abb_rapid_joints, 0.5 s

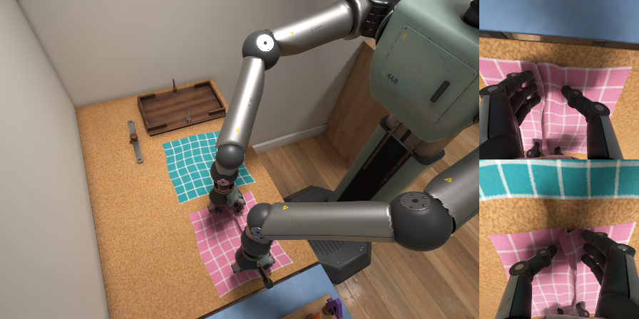R joints 84 9 -122 62 -59 9 -28, 597 -99 19, -1 -1 -100, -100 7 1, 42, tips 0 -12 145, 23 43 146, 0 47 146, -23 45 146. L joints 83 8 -122 58 -58 11 -39, 613 104 19, -1 -1 -100, 100 -7 -1, 38, tips 0 12 145, 23 -49 146, 0 -44 146, -23 -38 146. Torso joints 792. Base. Camera 806 280 903, -33 -49 -81, -88 47 7
T_ROB_R: MoveAbsJ [83.8,8.9,-121.5,62.5,-58.7,9.1,-28.1], vmax, fine, tool0;
T_ROB_R: g_MoveTo 41.6;
T_ROB_R: Set_thumb [0.0,-12.2,145.2];
T_ROB_R: Set_index [23.0,43.0,146.5];
T_ROB_R: Set_middle [0.0,47.1,146.3];
T_ROB_R: Set_ring [-23.0,44.9,146.4];
T_ROB_L: MoveAbsJ [83.3,8.2,-121.6,58.0,-58.3,11.2,-39.5], vmax, fine, tool0;
T_ROB_L: g_MoveTo 38.3;
T_ROB_L: Set_thumb [0.0,12.4,144.6];
T_ROB_L: Set_index [23.0,-48.5,146.2];
T_ROB_L: Set_middle [0.0,-43.6,146.5];
T_ROB_L: Set_ring [-23.0,-38.3,146.4];
Set_torso [791.8];
Set_base [0.0,0.0,0.0];

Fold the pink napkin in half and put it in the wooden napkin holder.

T_ROB_R: MoveAbsJ [83.8,8.9,-121.5,62.3,-58.7,9.1,-28.2], vmax, fine, tool0;
T_ROB_R: g_MoveTo 32.3;
T_ROB_R: Set_thumb [0.0,-2.1,144.3];
T_ROB_R: Set_index [23.0,43.4,146.5];
T_ROB_R: Set_middle [0.0,47.7,146.7];
T_ROB_R: Set_ring [-23.0,44.3,146.5];
T_ROB_L: MoveAbsJ [83.2,8.1,-121.6,57.9,-58.3,11.3,-39.5], vmax, fine, tool0;
T_ROB_L: g_MoveTo 31.5;
T_ROB_L: Set_thumb [0.0,4.4,144.7];
T_ROB_L: Set_index [23.0,-47.9,146.4];
T_ROB_L: Set_middle [0.0,-44.0,146.5];
T_ROB_L: Set_ring [-23.0,-38.1,146.4];
